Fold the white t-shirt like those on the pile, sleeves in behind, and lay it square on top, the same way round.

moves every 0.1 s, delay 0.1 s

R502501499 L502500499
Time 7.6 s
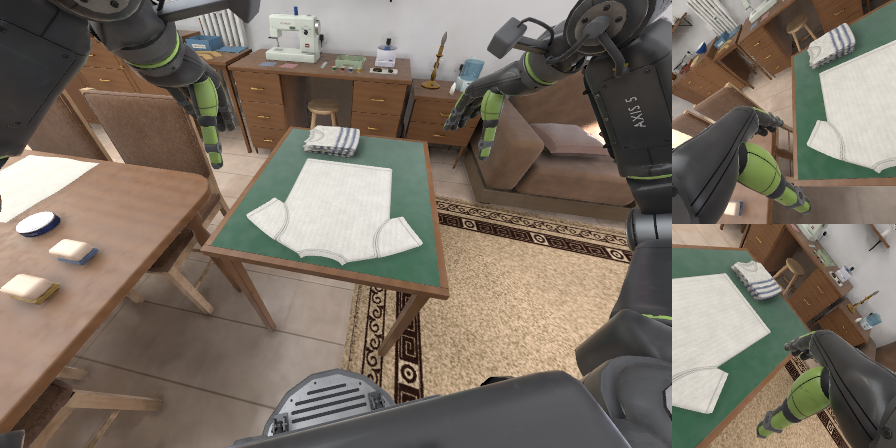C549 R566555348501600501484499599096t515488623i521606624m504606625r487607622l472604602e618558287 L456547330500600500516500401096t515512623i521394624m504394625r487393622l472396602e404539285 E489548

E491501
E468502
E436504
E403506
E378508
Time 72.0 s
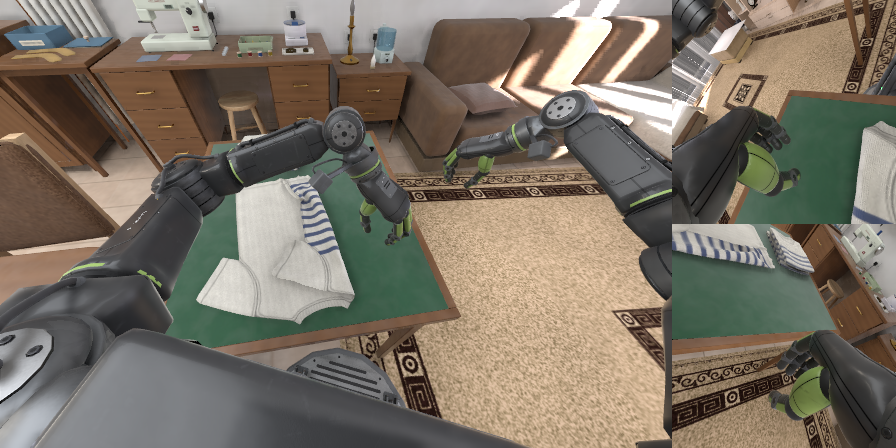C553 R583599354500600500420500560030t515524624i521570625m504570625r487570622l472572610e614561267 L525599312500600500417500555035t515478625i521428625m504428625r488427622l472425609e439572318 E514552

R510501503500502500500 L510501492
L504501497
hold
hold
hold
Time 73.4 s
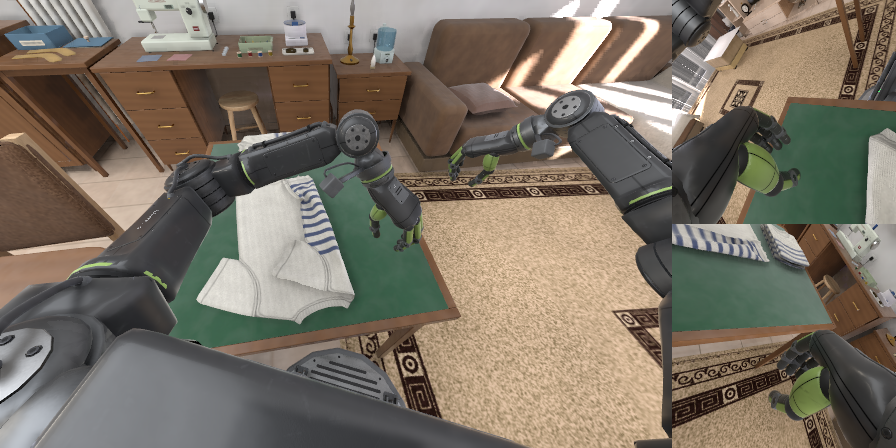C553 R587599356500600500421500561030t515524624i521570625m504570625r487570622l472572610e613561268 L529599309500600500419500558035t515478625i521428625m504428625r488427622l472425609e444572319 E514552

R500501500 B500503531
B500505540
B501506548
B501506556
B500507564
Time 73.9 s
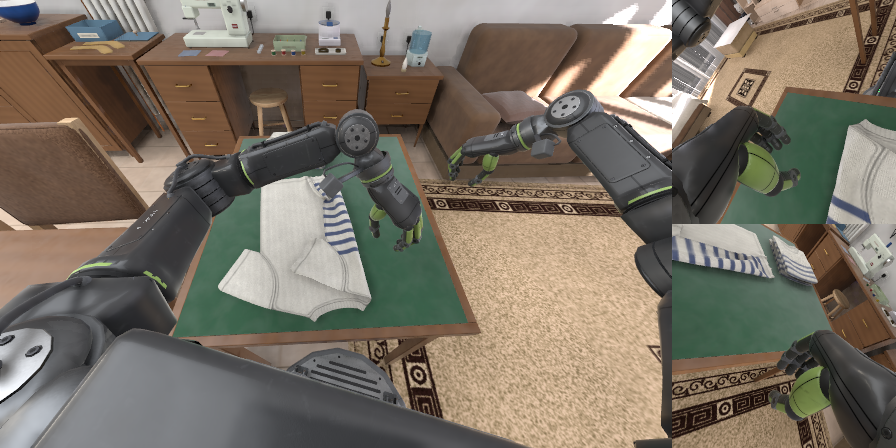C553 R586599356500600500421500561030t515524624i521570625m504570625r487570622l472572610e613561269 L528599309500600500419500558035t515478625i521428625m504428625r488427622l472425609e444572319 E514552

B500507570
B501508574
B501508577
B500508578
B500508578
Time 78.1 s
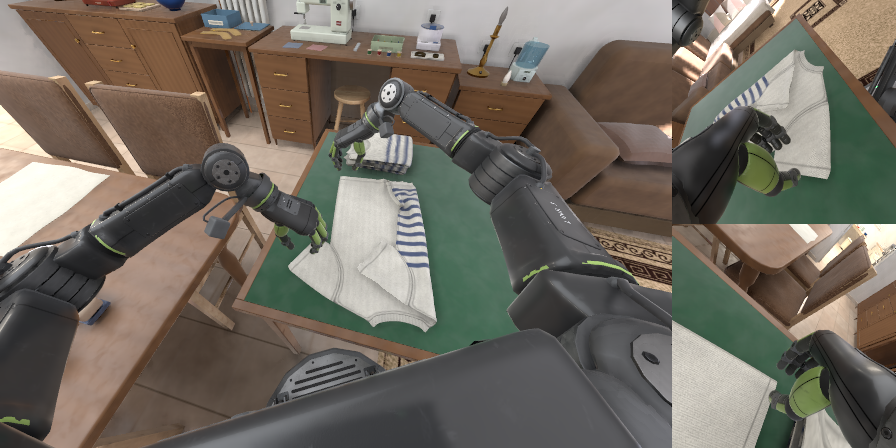C553 R511609380501600499401501516030t515524624i521570625m504570625r487570622l472572610e576564314 L482609310500600500401500514035t515478625i521428625m504428625r488427622l472425609e401577275 E486552

R498521500 L499520499
R499518499 L500517499
R500514499501499500500 L500514498
R501511499 L501511498
R501507498 L501508499
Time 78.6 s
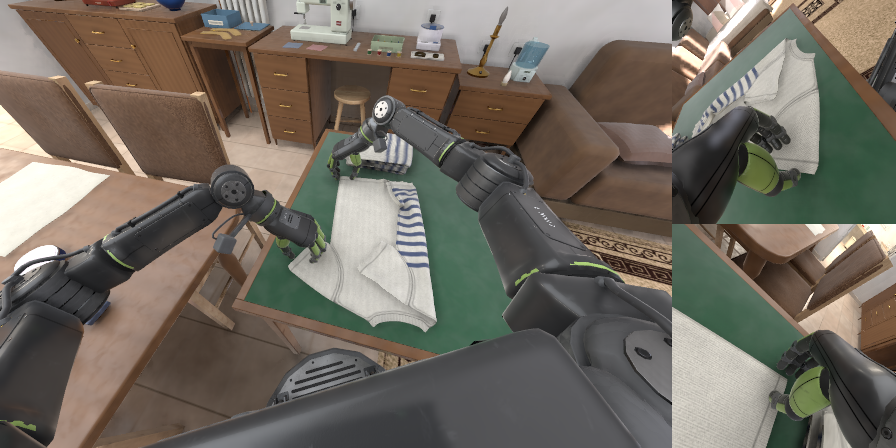C553 R510619381502600500401502514030t515524624i521570625m504570625r487570622l472572610e572568314 L481618310500600500401500514035t515478625i521428625m504428625r488427622l472425609e401582272 E486552

R501505498 L502506499
R501504498 L502504499
L502503499m500499500
hold
Rt500500501 Li500499500
hold
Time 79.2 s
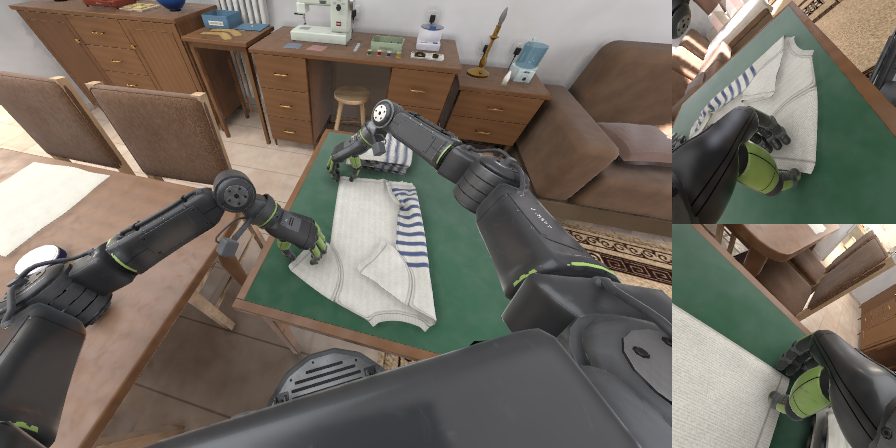C553 R509620382502600500401502514031t515524624i521569625m504570625r487570622l472572610e571569314 L481620311501600500401501514034t515478625i521429625m504429625r488427622l472425609e401583272 E486552

Rt500505500i500495500m500495500r500495500l500495500 Lt500495500i500504501m500504501r500505500l500505500
R504503497t500506500 L502503499
R505503497t500503500i500499500m500499500r500494500l500494500 L504503499i500504500m500504500r500505500l500505500
R505503497t501508498i500498499m500499499r500495500l500494500 L504504499t500495499i500503499r500506500l500506500
R504503497t501511497i500495499m500497499r500496500 L503503500t500491498i500505499m500502499r500506500l500506500
Lt501491498i500504499
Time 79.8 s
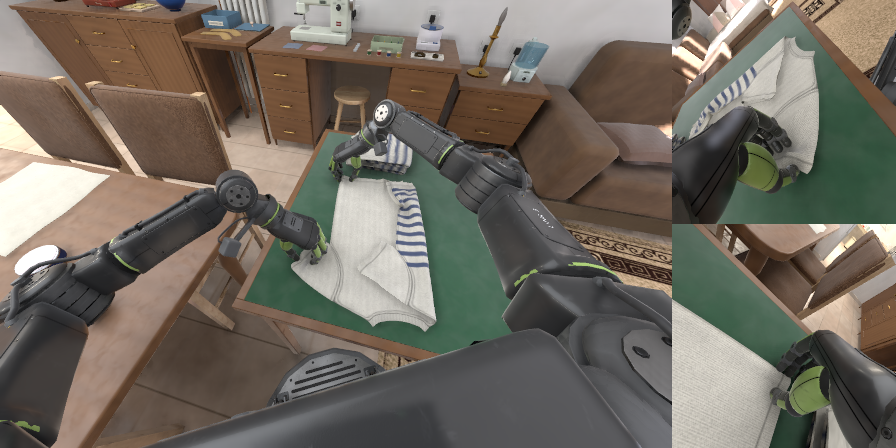C553 R511620382502600500401502514020t515530624i521565625m504566625r487562622l472564610e572570314 L482620310501600500401501514023t515472624i521434625m504434625r488435622l472433609e401583273 E486552

Lm500501500
Rr500498500l500499500 Lt500498500r500501500l500502500
Rt500500501l500498500 Lt500502500r500501500
Rt500498501i500501500 Lt499503501i500500501r500502500
Rt500499501r500499500 L501502499t500502501
R504502497t500503500i500498500m500498500r500499500l500499500 L502502499t500496499i500502500m500501500
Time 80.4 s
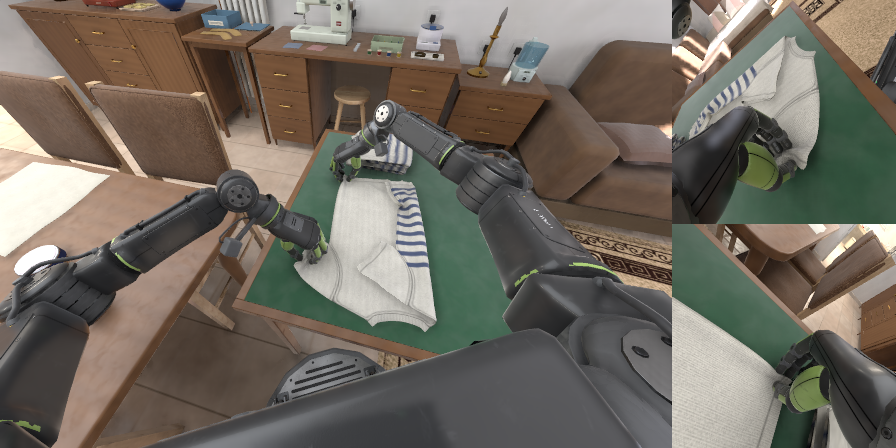C553 R511620381502600500401502514009t516538622i521561624m504563624r487559622l472561610e572570314 L483620310501600500401501514016t515467623i521437625m504435624r488439622l472437609e402583273 E486552

R505502497 L504503498t500494498i500503499m500502500l500501500
R505502496i500497500r500499500 L504503498t500494498i500503499m500502500r500501500l500502500
Rt500502499i500497499m500498500r500498500l501498500 L503502499
R503502497t500502499i500497499m500498500 L502502499
Rr500498500
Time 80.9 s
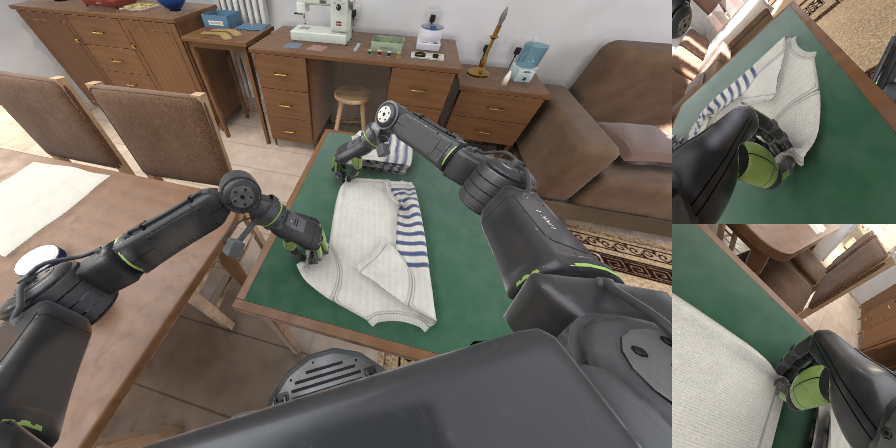C553 R512620381502600500401501514003t515541622i521558624m504560624r487557622l472559610e574570313 L484620310501600500401501514006t515461622i521441624m504438624r488441622l472439609e402584273 E486552

R502502498 Lm500500501
Lt500499500r500501500
Li500501500
Lt500498500l500501500
R504502497 L503502499
R505502497 L504502498m500501500r500501500
R506502497 L504502498i500501500l500501500
R505502497 L504502498t501498500
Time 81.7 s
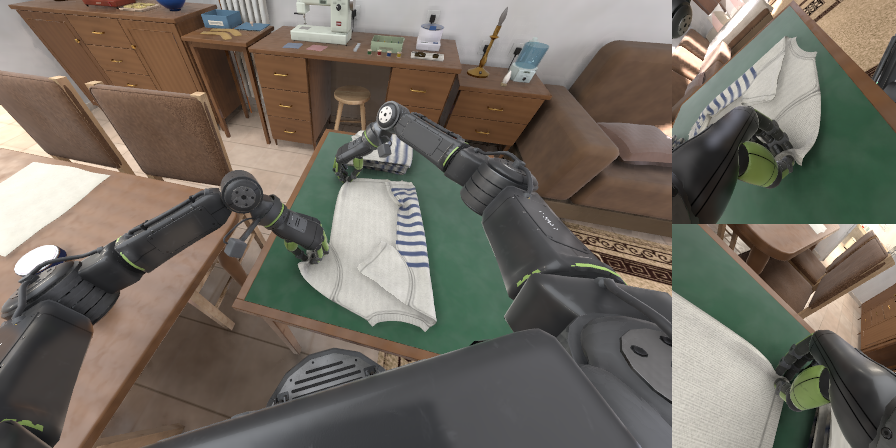C553 R513620381501600500401501514002t515542622i521558624m504559624r487556622l473558610e575570313 L485620310501600500401501514003t515460622i521442623m504440624r488442622l472440609e403584273 E486552

L504501499r500501500
hold
Ll500501500
Lt500497499i500501500m500500501r500501500
Rt501504499i500497499m500498499 Lt500495498i500502500m500501500
R503500497500500501500t502510497i500494499m500497499 L502496498t501489496i500506499m500503500
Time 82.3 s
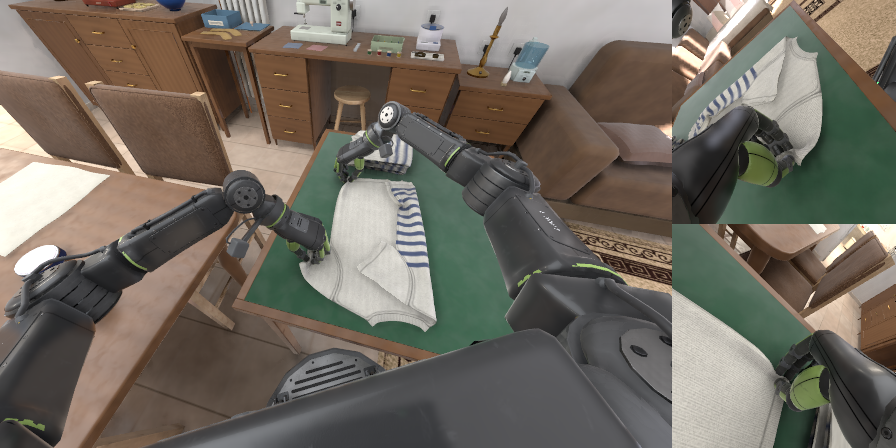C553 R513620380501600500401501514002t515542622i521558624m504559624r487556622l473558610e575570313 L485620310500600500401500514002t515459622i521443624m504441624r488444622l472442609e403584274 E486552

R503498497500500502500t502511496i500493498l500499500 L503490498t502488495m500503499l501501500
R503496498500500502500m501496499r500499500 L505485499i499507498r500501500
R503495498500500502500t501511496i499492497m501496499r500498500l500498500 L506483499500500501500t502488495i499508497m500503499l500502500
R504493498500500502500e492495504 L508482498r500501500
R505493498500500502500i499491497e493495503 L510482498500500502500r500501500e503488507
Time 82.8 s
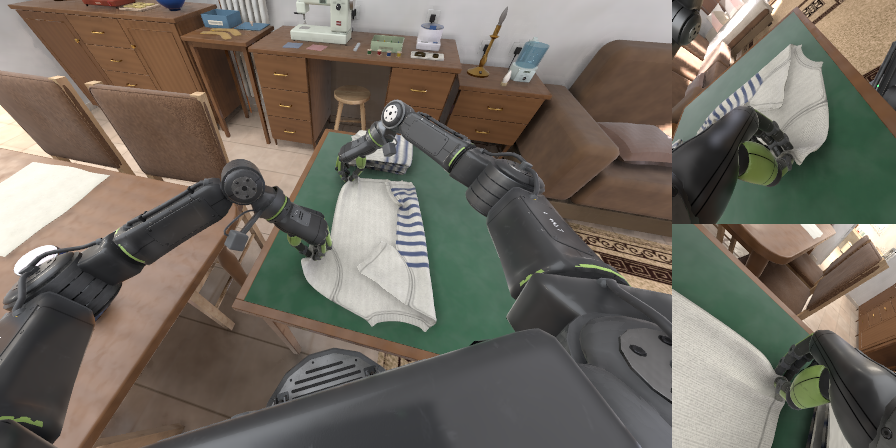C553 R514619380498600500401498514000t516543622i521558624m504558624r487555622l473557610e577570312 L487614310500600500401500514000t515457622i521443625m504443624r488445622l472443609e404581275 E486552

R507492498501500503500t501512495m500496498 L513482498m500503499
R507493498501500504500l500499500 L515482498500500502500
R508495498500500504500 L518483497500500503500
R508494498500500505500 L521483497501500503500
R509494498501500506500 L524486497501500503500i500509497
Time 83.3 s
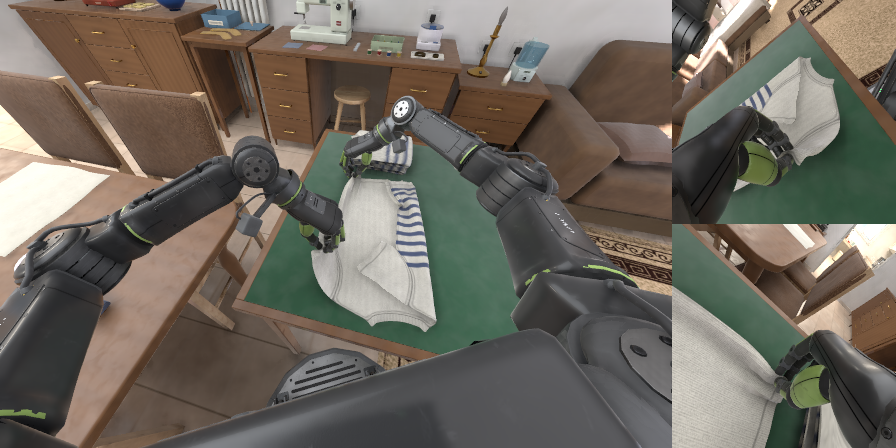C553 R517615380492600501401492514000t516543622i521558625m504558624r487554622l473556610e581569311 L494604308496600500401496514000t515457622i521443624m504443624r488446622l472444609e410574282 E486552

R510494498501500506500m500495499 L525488496500500503500
R511495498501500506500 L527491496500500503500
R511495497501500507500r500499500 L529494496501500504500r500501500
R512497497500500507500i500490497 L530497496501500504500
R511499497500500507500 L529500496501500503500
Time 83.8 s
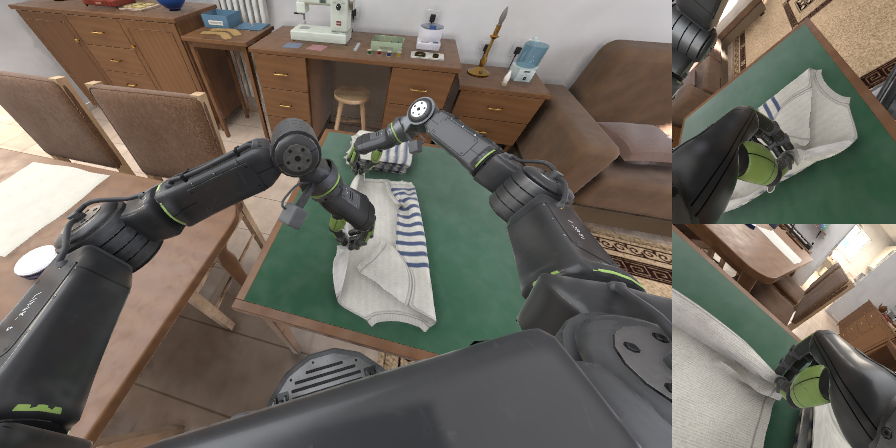C553 R521612379481598503403480514000t516543622i521558625m504557625r487554622l473555610e587571308 L508598307489599502402489514000t515458622i522443625m504443624r488446622l472444609e422568289 E486552

R511499497501500507500l500499500 L527503496501500503500
R511500497501500506500t501513495r500499500 L526506496501500503500
R511501498501501505500m500495498 L524509495500500503500e517498504
R509503498500500505500 L522511496500500503500m500503499e513494503
R507503498500500505500i499489496l500499500 L519512497501500502500t502487495e509491503
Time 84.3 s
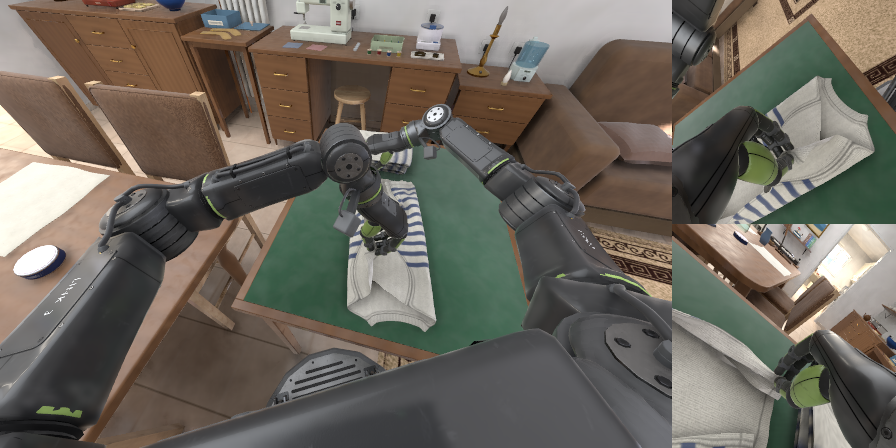C553 R526611379470595505406469514000t516543622i521558625m504556625r487552622l473554609e591574305 L521601304483599502403483514000t515458622i522443625m504443624r488447622l472444609e436565293 E486552

R506504498501500504500t501513494 L516514497501500502500l500501500e506491502
R506505497501500503500 L513516497e504494501
R505504498500500503500 L511515498500500501500e503500500
R504506498500500502500 L508516499i499509497e501507499
R502505499 L506516499
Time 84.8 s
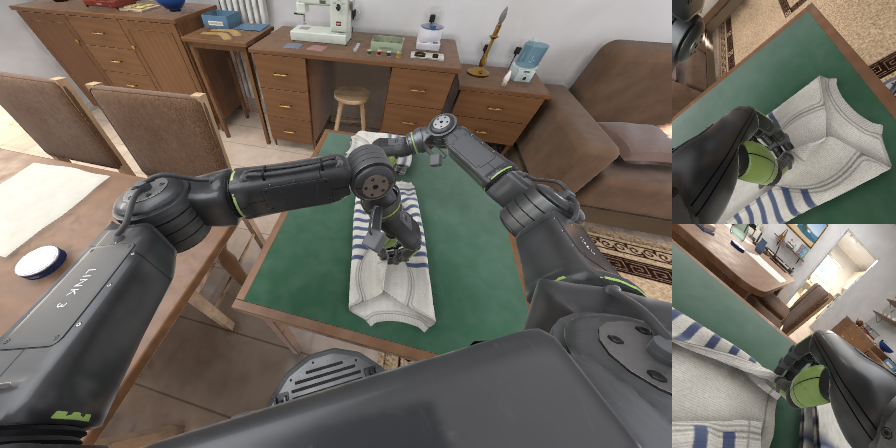C553 R529614378464593505408463513000t516543622i521558625m503556625r487552622l473554609e592577303 L528609303480598503403480514000t516457622i522443625m504443624r488447622l472445609e443561294 E486552

R502504499 L504515499
R501505498 L502514499r500501500
L501508499m500503499
L501503499
hold
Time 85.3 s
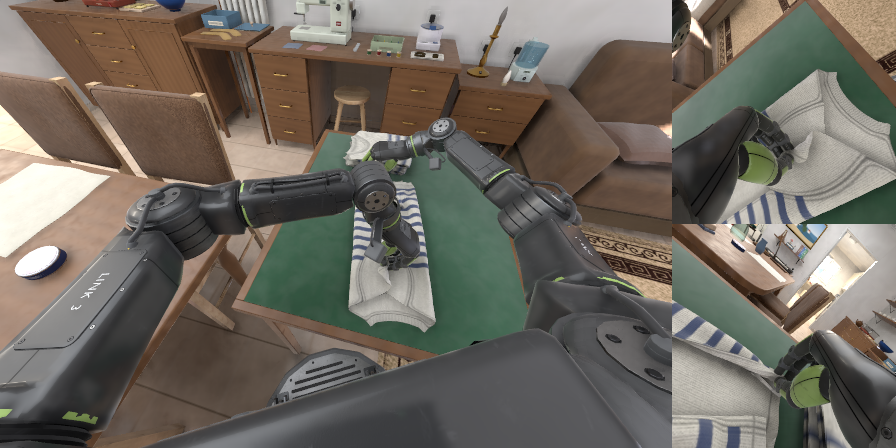C553 R529616378463593505408463513000t516543622i521558625m503556625r487552622l473554609e592578303 L529616303480598503403480514000t515458622i521443625m504444624r488447622l472445609e445565293 E486552

hold
R501500499500500501500
hold
L501500499500500501500
hold
hold
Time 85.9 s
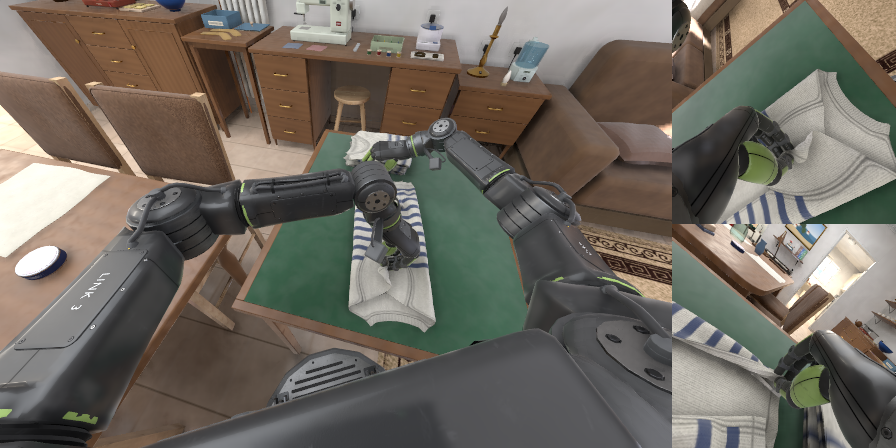C553 R529616378463593505408462513000t516543622i521558625m503556625r487552622l473554609e592578303 L529616303479598503403479514000t515458622i521443625m504444624r488447622l472445609e445565293 E486552

hold
R503500498500500501500 L503501498t502486495
R506501497500500502500 L505501498
R507501497501500502500 L506501498i499510497m501504499l500501500
R506501497501500502500 L506501498
R506501498500500503500 L506502498i499511496r500501500
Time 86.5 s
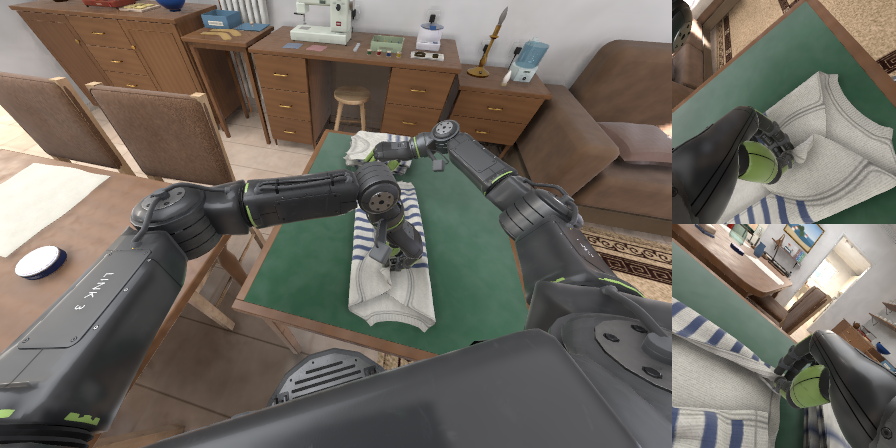C553 R530616378461592506409460513000t516543622i521558625m503556625r487552622l473554609e592579302 L531616303479598503403479514000t515457623i521443625m504444624r488447622l472445609e446565293 E486552

R506501498500500503500 L505502498t502485494m500505498l501501500
R506501498 L505501499
R505501498500500502500 L506501499
R503500498500500502500 Li499511496
hold
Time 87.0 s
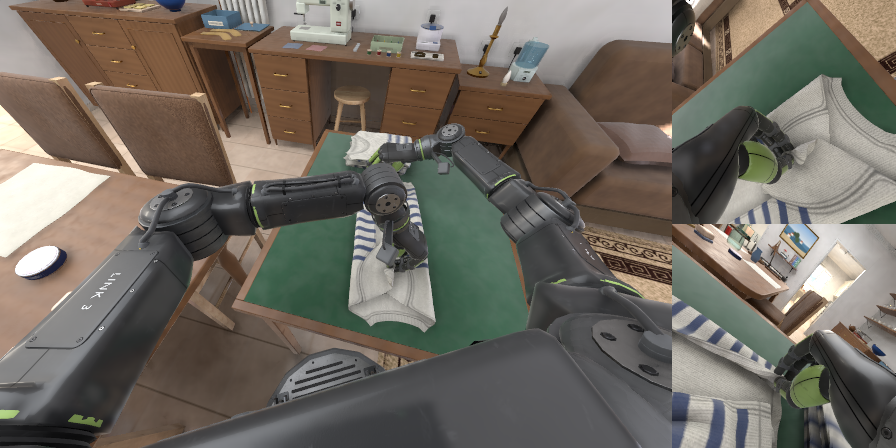C553 R533616378457590506411456513000t516543622i521558625m503556625r487552622l473554609e593580301 L533616302479598503403479514000t515458623i521443625m504444625r488448622l473446609e449565293 E486552

hold
hold
R504501499500500494500t501511496i499491497m501497499r500501500l500502500
R507501499499500488500t500499500i499499499m501504500r500508500l500506500
R508499498498500485500t499486502i500508500m500510500r500511500l500510500
R508498497498500483500t499482502i500511500m500512500r500514500l500511500
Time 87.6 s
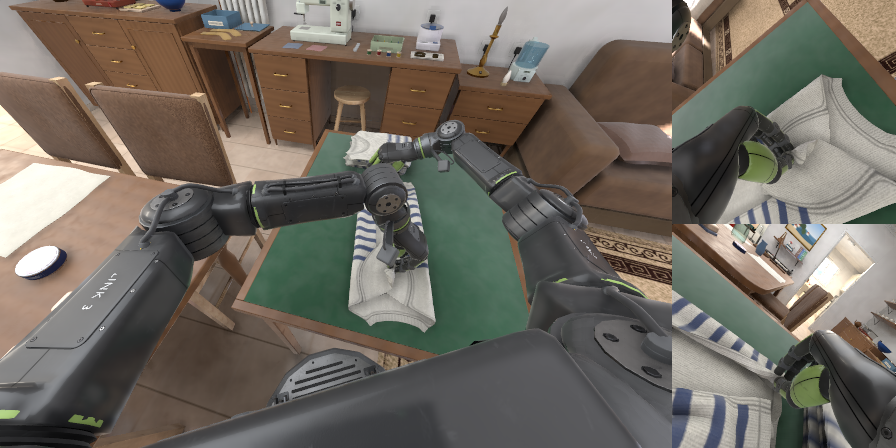C553 R534617378465593505408464513000t516543622i521558625m504557625r487554622l473556609e594578302 L533616302479598503403479514000t515458623i521443625m504444625r488448622l473446609e449565293 E486552

R508498497498500482500t499483502i500511501m500510501
R508499497498501482500t500491500i500505500m500505500r500507500l500508500e489482513
R508499496498500483500t500497500m500501500r500503500l500506500
R510498496498500484500
R512498496499500487500
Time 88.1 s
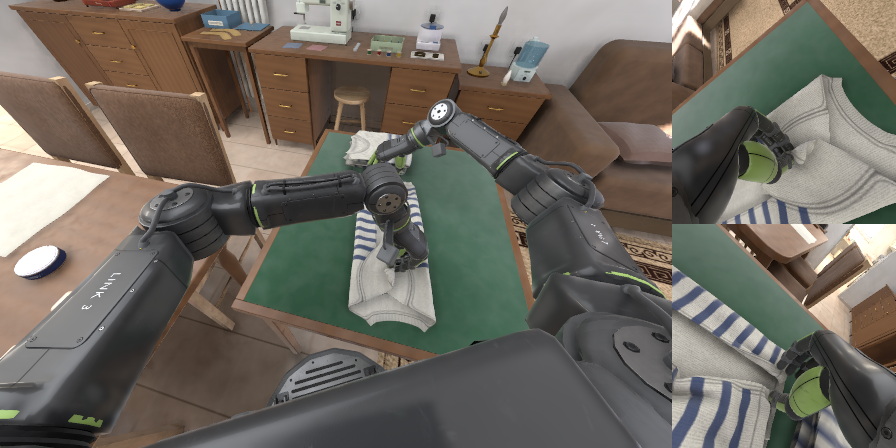C553 R540616376497600500401497514030t515524624i521569625m504569625r487569622l472570610e594569305 L533616302479598503403479514000t515458623i521443625m504444625r488448622l473446609e449565293 E486552

R515498496499500490500
R516498496499500494500
R514497496
R514495495
R513490495500500502500
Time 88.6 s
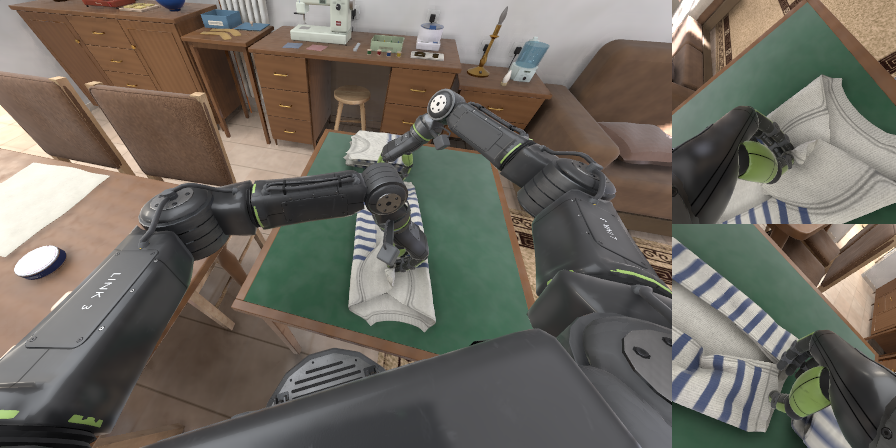C553 R547614375513599498402513514029t515524624i521569625m504569625r487569622l472571609e595565305 L533616302479598503403479514000t515458623i521443625m504444625r488448622l473446609e449565293 E486552

R510483494501500504500
R508477493501500506500
R505472493501500508500
R501472494501500508500
R500482496500500505500
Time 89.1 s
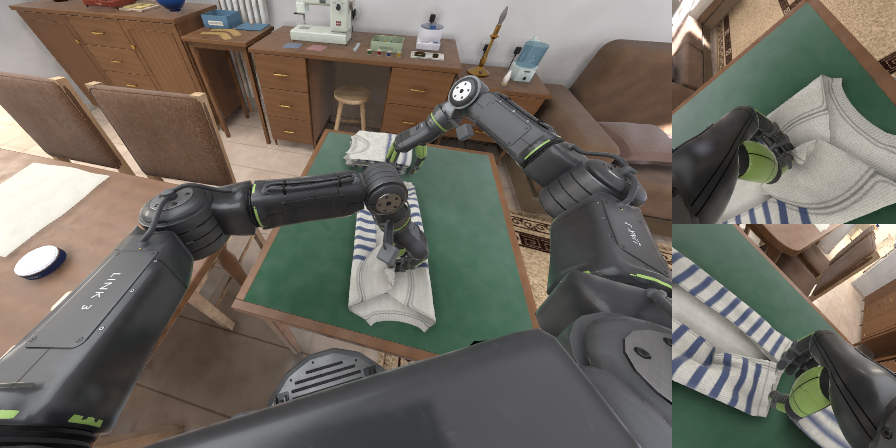C553 R551604372505600500401505514029t515524624i521569625m504569625r487569622l472571609e601563301 L533616302479598503403479514000t515458623i521443625m504444625r488448622l473446609e449565293 E486552

R501494498500500502500
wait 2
R501501498
hold
Lt502487495i499509497m500503499r500499500l499499500
L501499499t501498498i500503498m500498499r499494500l499494501
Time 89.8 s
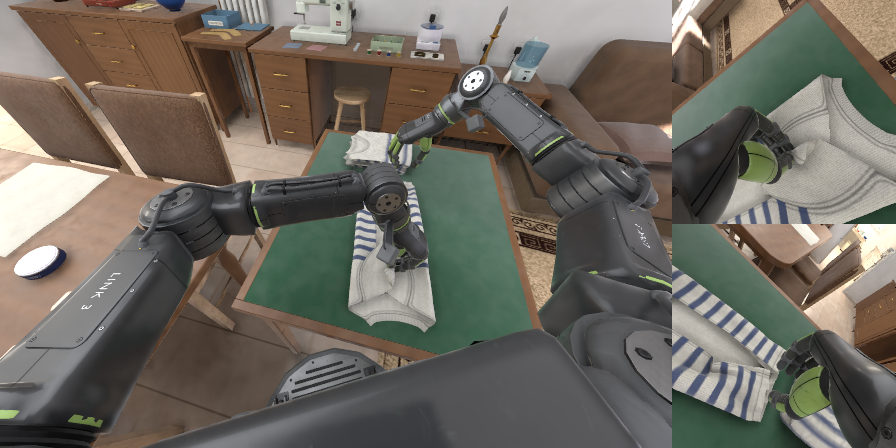C553 R551599371500600500401500514029t515524624i521569625m504569625r487569622l472571609e602562300 L533616302479598503403479514000t515458623i521443625m504444625r488448622l473446609e449565293 E486552

L502498499t500509501i500495500m500493501r500489500l498489500
L503496499500500499500t500513502i500492500m500492501r500489500l500491500
L502493499500500497500t500514502i500492501m500493501r500492500l500493500
L499488500500500494500t500508501i500496500m500497500l501495500
L493484502499500492500t500502500l501497500e475499499
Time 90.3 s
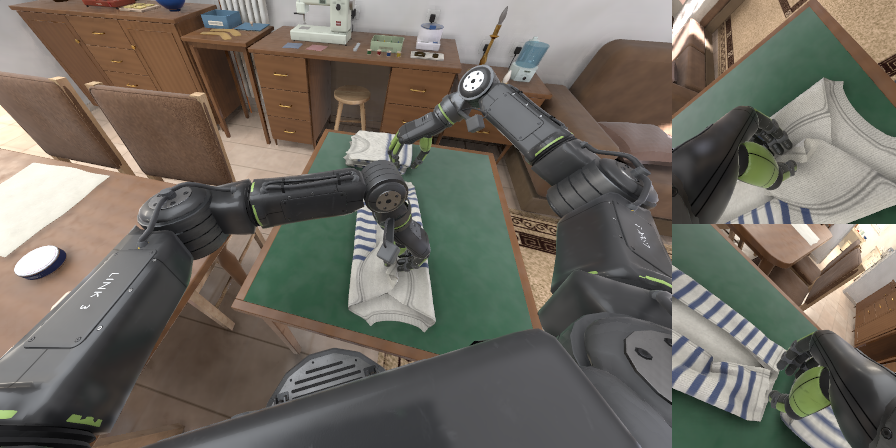C553 R551599371500600500401500514029t515524624i521569625m504569625r487569622l472571609e602562300 L534614302481598503403481514018t515469624i521436625m504436625r488436621l472436609e448565293 E486552

L485483504499500491500e465494498
L479485506499500489500e459498496
Re491498508 L475489506498500489500
L477494505498500490500
L483498503499500492500
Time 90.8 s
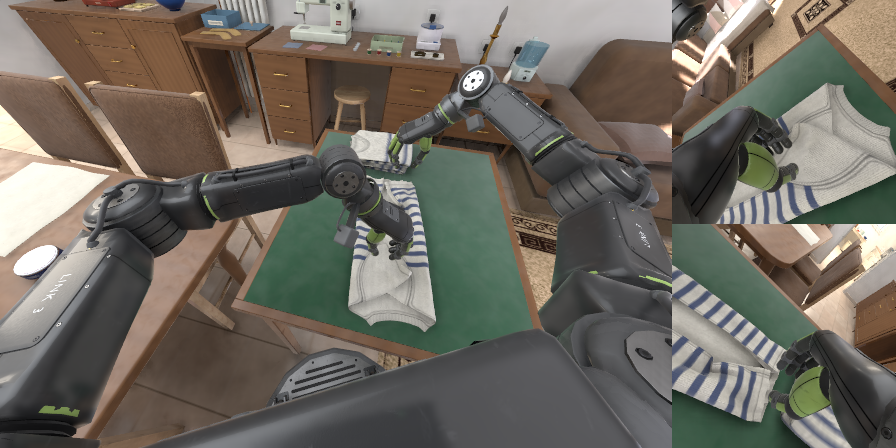C553 R551599371500600500401500514029t515524624i521569625m504569625r487569622l472571609e602562300 L525606305500600500401500514021t515471624i521435625m504435625r487435622l473433609e432563292 E486552

L491501502500500495500
L497501501500500498500
hold
hold
hold
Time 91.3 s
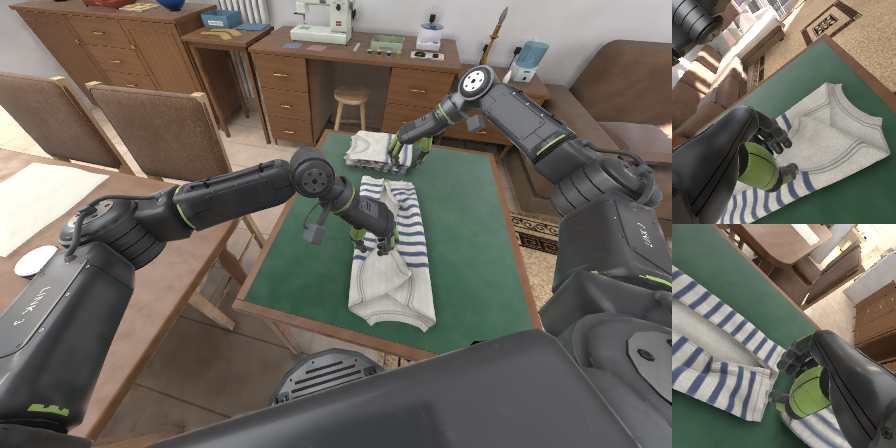C553 R551599371500600500401500514029t515524624i521569625m504569625r487569622l472571609e603561300 L520605307509600499401509514021t515471624i521435625m504435625r487435622l473433609e424567290 E486552

hold
B499500499
B495498491
L502500498 B488494476
B479491460
B472489446
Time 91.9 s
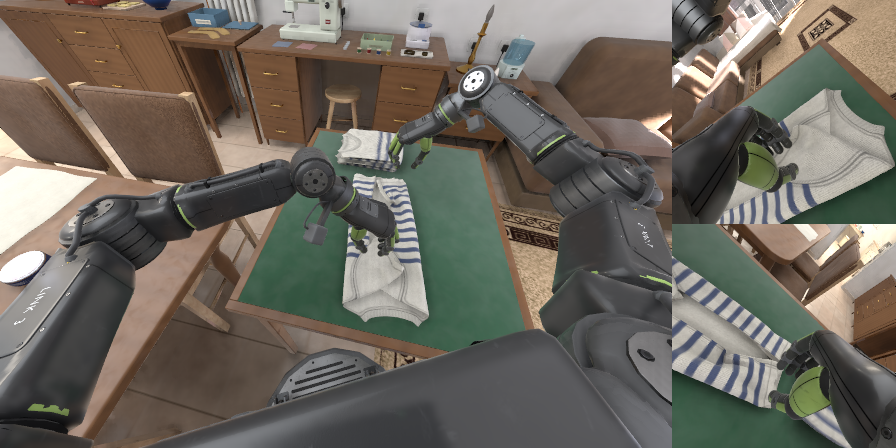C553 R552599371501600500401501514029t515524624i521569625m504569625r487569622l472571609e602561301 L521605306509600499401509514021t515471624i521435625m504435625r487435622l473433609e423567288 E486552

B467487437
B465486433
B465485434
B470487442
B476489454
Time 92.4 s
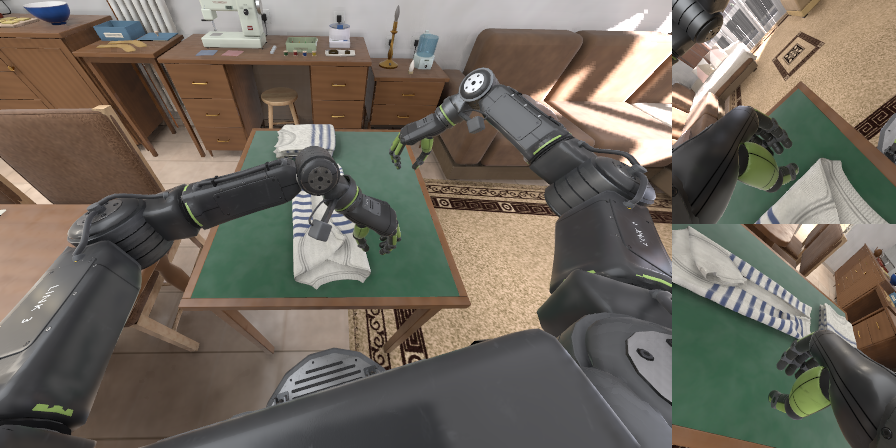C552 R553599375500600501401500515029t515524624i521569625m504569625r487569622l472571609e600563309 L523605310509600500401509514021t515471624i521435625m504435625r487435622l473433609e425568294 E486552

R498501501 B484493469
B492498486
hold
hold
hold
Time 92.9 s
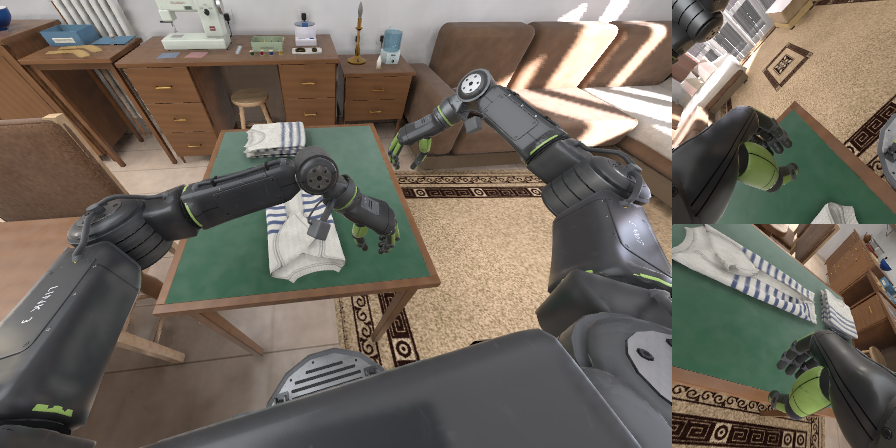C552 R553600375500600501401500514029t515524624i521569625m504569625r487569622l472571609e603563305 L522606310509600499401509514021t515471624i521435625m504435625r487435622l473433609e428569294 E486552

hold
hold
hold
hold
hold
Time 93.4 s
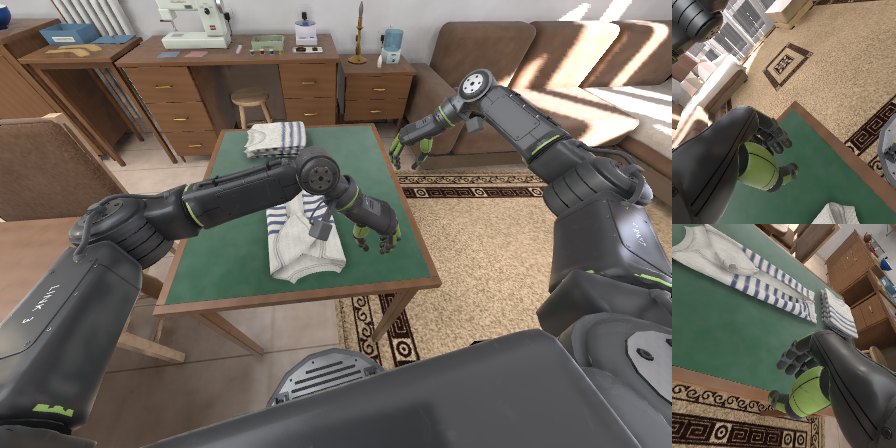C552 R553600374500600500401500515029t515524624i521569625m504569625r487569622l472571609e603563304 L522606310509600499401509514021t515471624i521435625m504435625r487435622l473433609e428568294 E486552

hold
E501500
E513503
E535508
E554512
E555512
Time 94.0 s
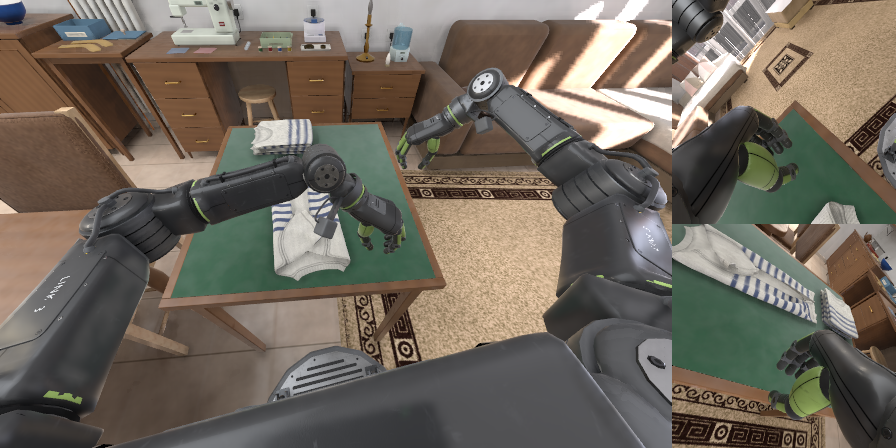C553 R561600371500600500402500520029t515524624i521569625m504569625r487569622l472571609e607562299 L527605309509600499402509519021t515471624i521435625m504435625r487435622l473433609e432568297 E489553

hold
hold
hold
hold
hold
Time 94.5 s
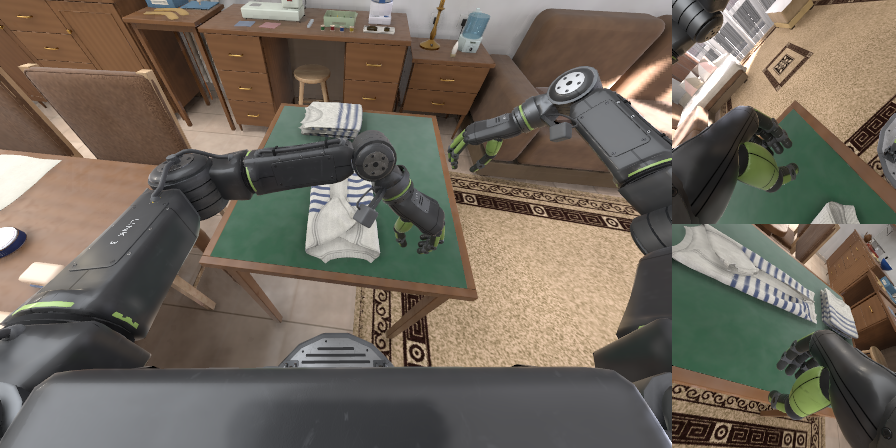C556 R587598357500600500407500538029t515524624i521569625m504569625r487569622l472571609e619561277 L542604302508600497408509538021t515471624i521435625m504435625r487435622l473433609e447567309 E500555

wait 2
R501500499 L501500499
R501495499e498492503 L501494499e486495499
R502486500e498483503 L501486500e486487499
R502479500e497478504 L502479500e487481499
R501476500e497476504 L502476499e487479499
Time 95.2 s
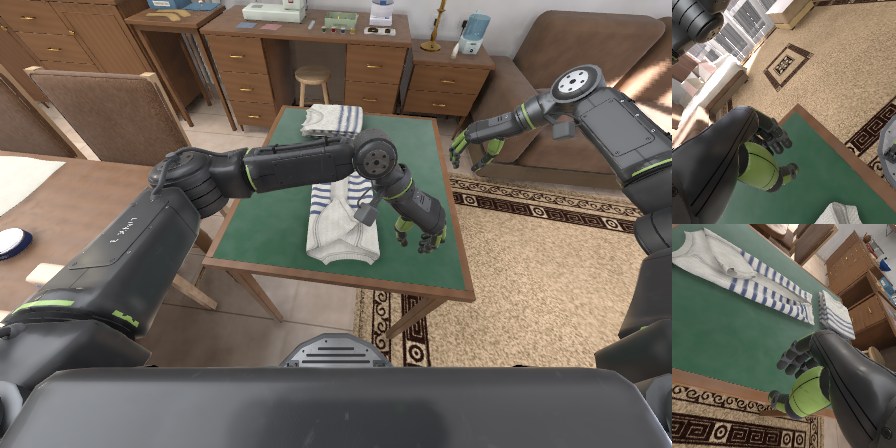C556 R588597357500600500408500538029t515524624i521569625m504569625r487569622l472571609e619562277 L542603302508600497408509538021t515471624i521435625m504435625r487435622l473433609e447568309 E500555

R501478500e497476504 L502478499e486480499
R501480500e497477504 L501480500e486481499
R501481500e497478503 L501482500e485482499
R501486500e498480503 L501486500e485485498
Re498487503 Le485492498
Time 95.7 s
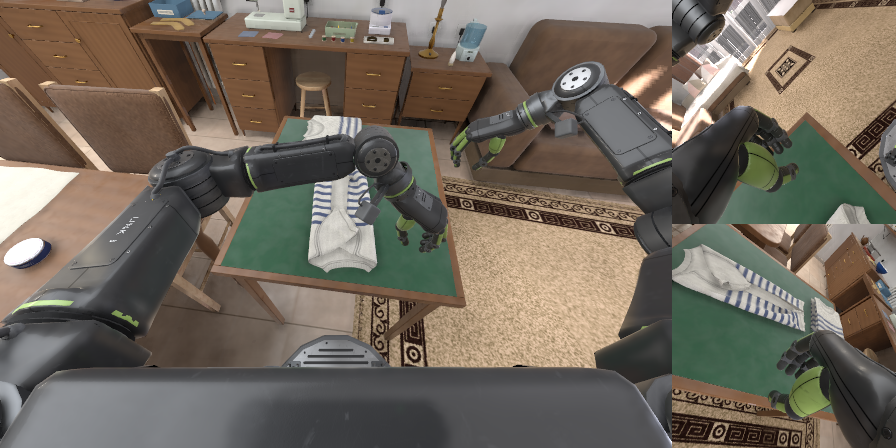C556 R588597357500600500408500538029t515524624i521569625m504569625r487569622l472571609e620562277 L542603302508600497408509538021t515471624i521435625m504435625r487435622l473433609e448567309 E500555

hold
R502502499 L502502499
L502500499
hold
R500500499t500495500i500505500m500505500r500505500l500505500 Lt500506500i500494500m500494500r500494500l500494500
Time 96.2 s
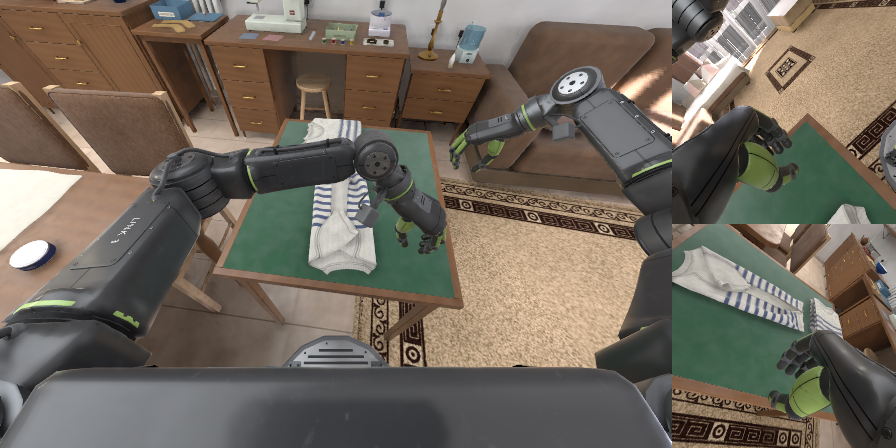C556 R588598357500600500408500538029t515524624i521569625m504569625r487569622l472571609e620561277 L543604302508600497408509538021t515471624i521435625m504435625r487435622l473433609e448567309 E500555

R496503496500502501500 L497503500500496500500t500509500i500491500m500491500r500490500l500491500
R492506491500504501500 L492505500500493500500m500492500l500492500
R488507488500505501500 L489505500499491499500t500505500
R486507487500505502500 L488506500498489499500r500499500
R485509486500506502500 L487507501499488499500
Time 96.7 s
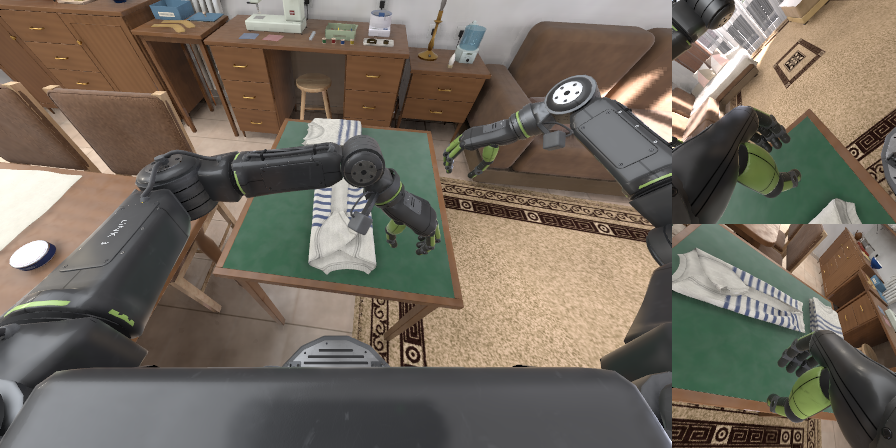C556 R583600353499600500410499543039t515520624i521574625m504574625r487574622l472576610e623562273 L538605302509600497404510527038t515480624i521426625m504426625r487425622l473424609e443567309 E500555

R484509485500507502500 L486507502499488500500
R483510483499507502500 L484507502499486500500
R482510481499508503500 L483508501498485499500
R480511480500508503500 L481510501498485499500
R479512479500508502500 L480510503498484499500
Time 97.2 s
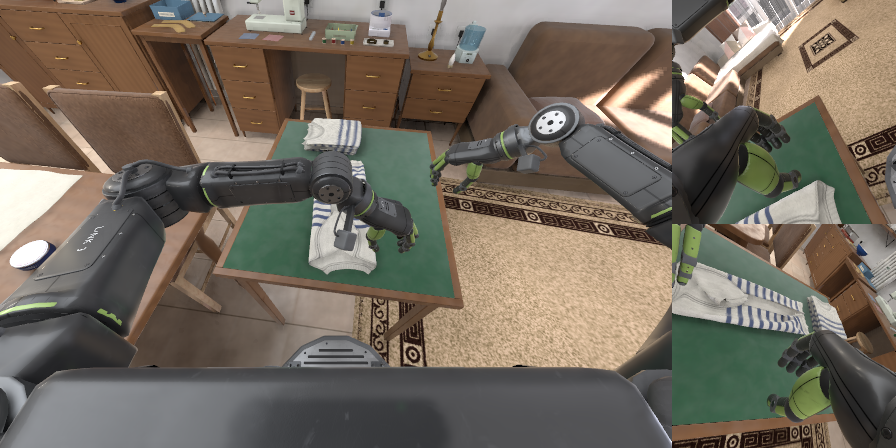C556 R573605345495600500417496556039t515520624i521574625m504574625r487574622l472576610e627564265 L529609304512599497401512501039t515480624i521426625m504426625r487425622l473424609e430569306 E500555

R478512479499509502500 L480509503499483499500
R478513479499509503500 L480509502499483499500
R477512479500509503500 L479510501498482499500
R476513478500510503500 L479511501498482500500
R476513478500510503500 L479511501498482500500
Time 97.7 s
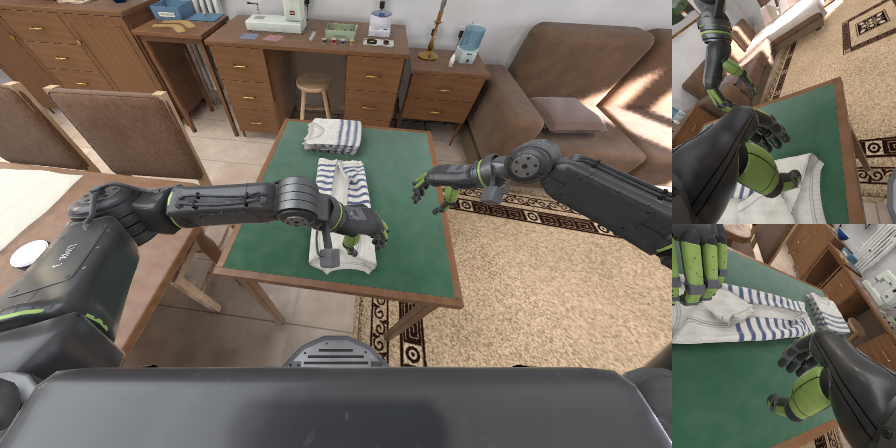C556 R559611334492600501428493569039t515520624i521574625m504574625r487574622l472576610e631564258 L517614306515599498406514468039t515480624i521426625m504426625r487425622l473424609e417575300 E500555

R476513478499509503500 L479511501498482499500
R477513479499509503500 L479510502498482499500
R477513479499509503500 L479510502498483499500e469504474
R478512480499509503500 L480509502499483499500
R479512480500509502500 L482509502499483500500
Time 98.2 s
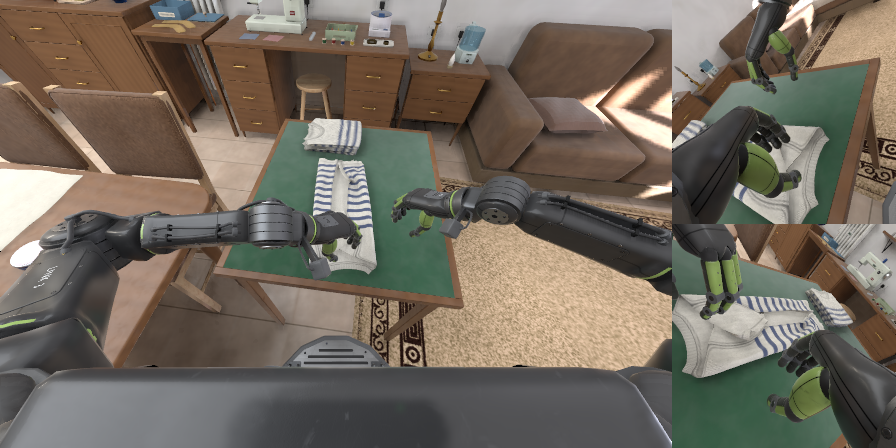C555 R544618323487599502442491581039t515520624i521574625m504574625r487574622l472576610e631567256 L505619308517598500423514438039t515480624i521426625m504426625r487425622l473424609e406581292 E500555

R480512481500509502500 L483509501498484500500
R481511482499508502500e483522520 L483509501498485500500
R482511483499508502500e482523520 L484509501499486500500
R483511483500507502500 L485508501499487499500
R485510485500506502500 L487507501499489499500
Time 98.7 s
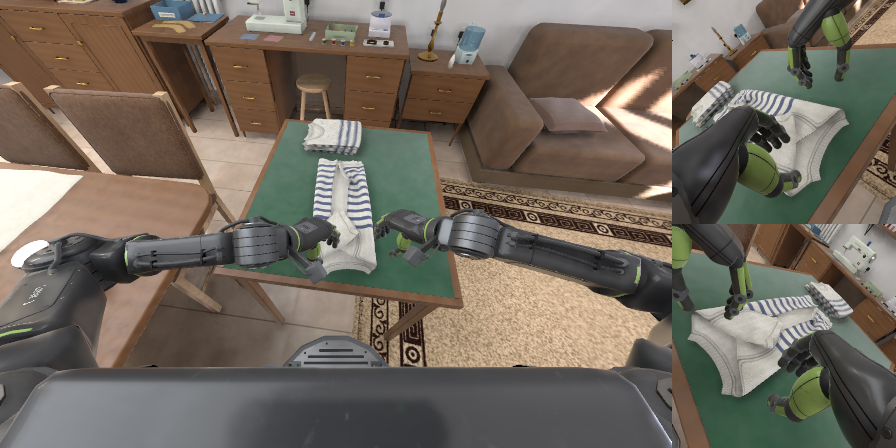C555 R533624313483599504456489589039t515520624i521574625m504574625r487574622l472576610e627576259 L495624309518598502444513418039t515480624i521426625m504426625r487425622l473424609e401586284 E500555

R486508487500506502500 L488506501499490500500
R488507488500505501500 L490506500499490500500
R491506490500504501500 L491505500499491500500
R495504494500503501500 L496503500
L500502500500499500500
